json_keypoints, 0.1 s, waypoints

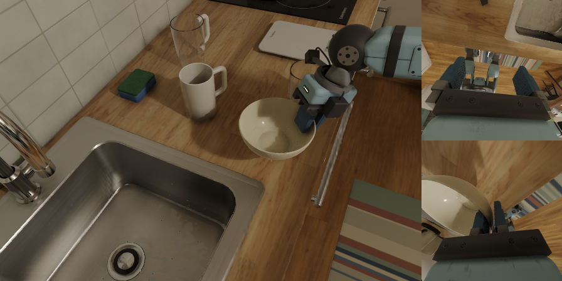R 485 -701 994, 23 21 -95, -69 -65 -31, 13. L 557 -36 1231, 0 0 -100, 0 -100 0, 94. Camera 433 -235 1486, 33 -54 -77, -89 -45 -7
{"right": {"points": [458.0, -726.2, 1108.5, 497.0, -690.6, 999.5, 474.0, -712.2, 989.2]}, "left": {"points": [557.6, -36.3, 1351.1, 557.5, -93.3, 1231.1, 557.4, 20.7, 1231.2]}}

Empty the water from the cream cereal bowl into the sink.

{"right": {"points": [444.7, -738.9, 1089.7, 479.8, -709.4, 978.4, 465.8, -722.3, 972.3]}, "left": {"points": [557.2, -35.8, 1351.4, 557.1, -92.8, 1231.4, 557.0, 21.2, 1231.4]}}
